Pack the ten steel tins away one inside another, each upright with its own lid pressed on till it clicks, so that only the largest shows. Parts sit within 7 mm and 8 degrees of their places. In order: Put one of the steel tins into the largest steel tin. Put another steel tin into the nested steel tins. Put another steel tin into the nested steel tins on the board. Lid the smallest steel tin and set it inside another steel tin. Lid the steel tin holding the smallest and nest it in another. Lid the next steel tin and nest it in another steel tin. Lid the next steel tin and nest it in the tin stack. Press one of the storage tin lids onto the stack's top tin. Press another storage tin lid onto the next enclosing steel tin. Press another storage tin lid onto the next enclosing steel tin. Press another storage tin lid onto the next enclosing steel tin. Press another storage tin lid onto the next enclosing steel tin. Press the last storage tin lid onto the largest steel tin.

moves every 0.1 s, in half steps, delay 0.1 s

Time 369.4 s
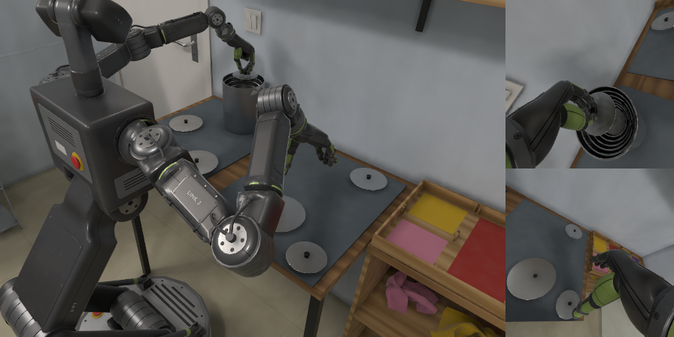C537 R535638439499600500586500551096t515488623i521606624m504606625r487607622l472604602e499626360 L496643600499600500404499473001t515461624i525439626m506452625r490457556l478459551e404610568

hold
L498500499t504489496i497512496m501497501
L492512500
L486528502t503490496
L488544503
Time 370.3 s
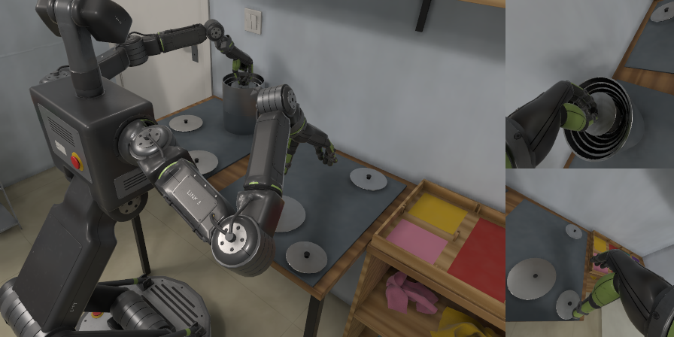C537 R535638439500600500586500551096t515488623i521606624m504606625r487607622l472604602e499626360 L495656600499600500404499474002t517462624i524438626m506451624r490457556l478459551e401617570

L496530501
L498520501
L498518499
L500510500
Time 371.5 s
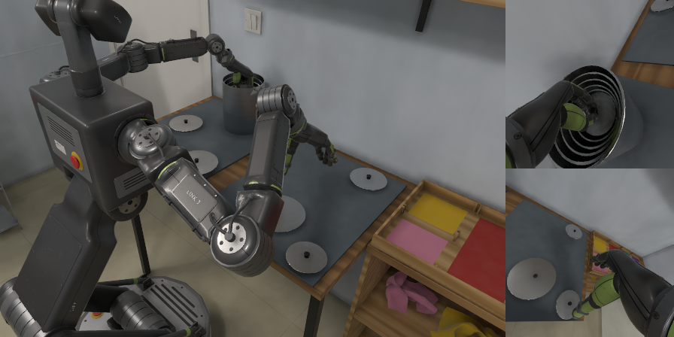C537 R535638439500600500586500551096t515488623i521606624m504606625r487607622l472604602e499625360 L496667601500600500404500473003t516462624i524438626m506451624r490457556l478459551e401622570

Lt502485495i497515495
hold
hold
Lt502485495
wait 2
L498516501
L498520501
L498524499
L499530498
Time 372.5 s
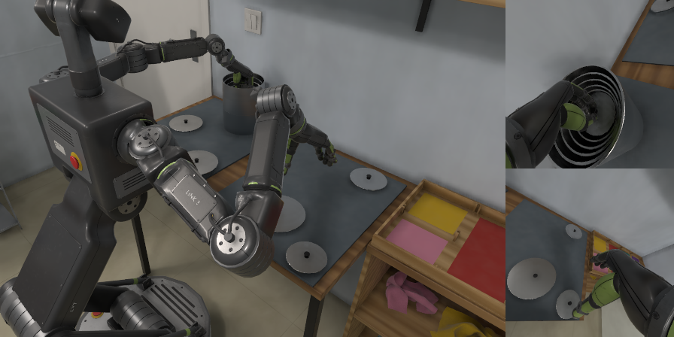C537 R535638438500600500586500551096t515488623i521606624m504606625r487607622l472604602e499625360 L496667601500600500404500473002t516462624i524438626m506451624r490457556l478459551e401622570

L499532498t501483493i498512496m500505497
L499534498
L499536498
L499534498
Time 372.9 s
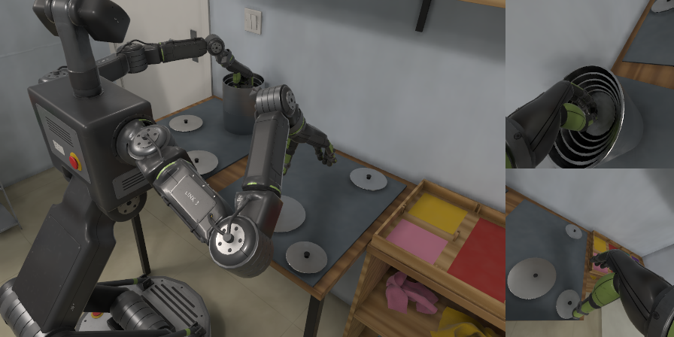C537 R535637438500600500586500551096t515488623i521606624m504606625r487607622l472604602e499625360 L496667600501600500404501473001t516462624i524438626m506453623r490457556l478459551e401623570

L498530499
L498522499
L498516499
L499508496
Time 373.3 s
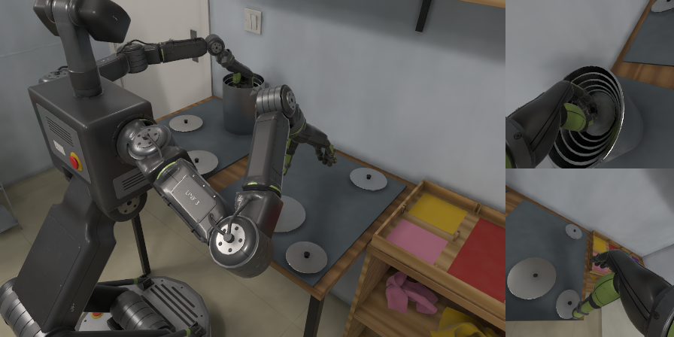C537 R535638438500600500586500551096t515488623i521606624m504606625r487607622l472604602e499625360 L496667600501600500404500473001t516462624i524438626m506454622r490457556l478459551e401623570

L497502497
L497496497
hold
L497496497
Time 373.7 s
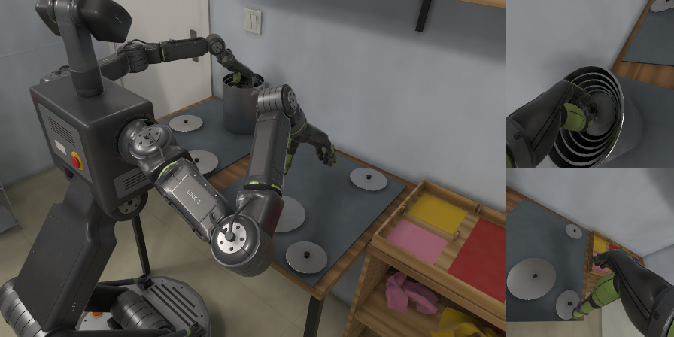C537 R535638439499600500586500551096t515488623i521606624m504606625r487607622l472604602e499625360 L496667600500600500404500473000t515462624i524438626m506454622r490457556l478459551e401622570

hold
hold
hold
L498488499
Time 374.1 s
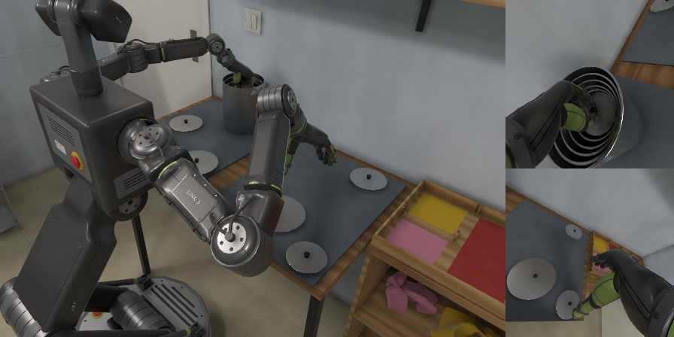C537 R535638439500600500586500551096t515488623i521606624m504606625r487607622l472604602e499625360 L496667600500600500404499473000t515462624i524438626m506454622r490457556l478459551e401622570

L498476499
L498460499
L498450501
L496450501
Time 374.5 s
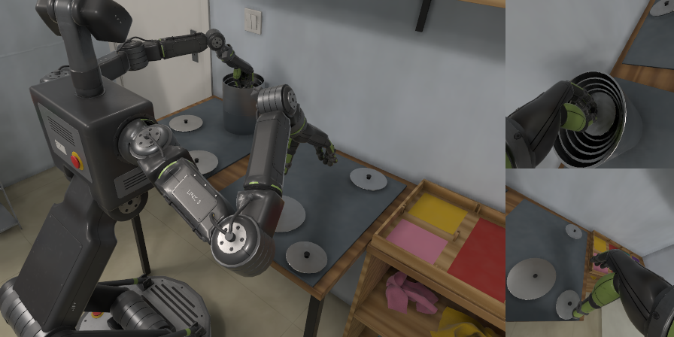C537 R535638439499600500586500551096t515488623i521606624m504606625r487607622l472604602e499625360 L496661600500600500404499474000t515461624i525438626m506454622r490457556l478459551e401620570

L496460501e503474497
L496476501
hold
hold
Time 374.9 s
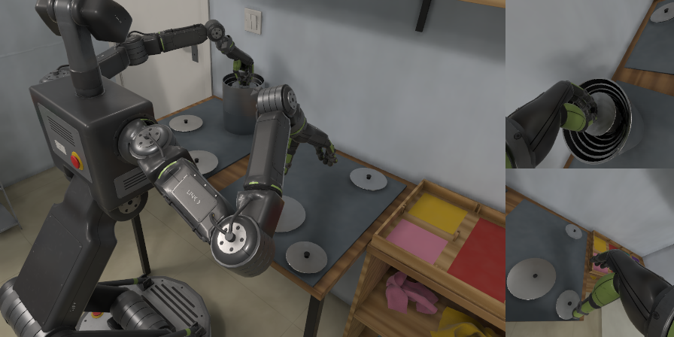C537 R535638439500600500586500551096t515488623i521606624m504606625r487607622l472604602e499625360 L496655600499600500404499474000t515461624i525438626m506454622r490457556l478459551e402615570

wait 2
L494508502
L493520504
L495528503
L496526501
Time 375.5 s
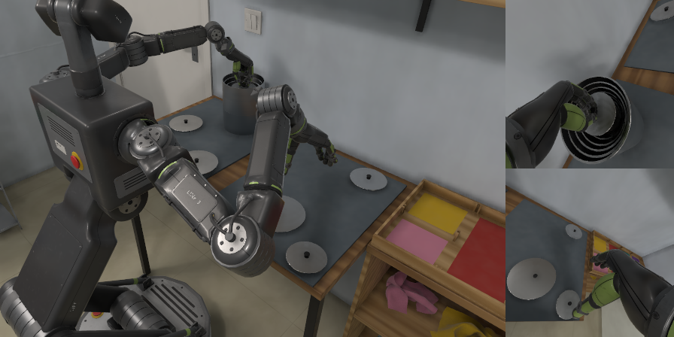C537 R535638439499600500586500551096t515488623i521606624m504606625r487607622l472604602e499625360 L495657600499600500404499474000t515461624i525438626m506454622r490457556l478459551e401617570

L496522501
L496518501
L496514499t503483494i497513496
L496512499
